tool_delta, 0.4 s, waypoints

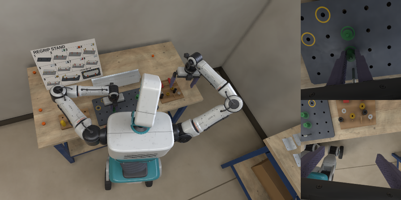R 358 1035 700, 0 100 0, 100 0 8, 128. L -68 1304 632, 0 100 2, 93 0 37, 20. Base. Camera 1328, 13 87 48, 99 -15 0

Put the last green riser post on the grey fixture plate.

R500500500 L497495504500498500480 B500500500
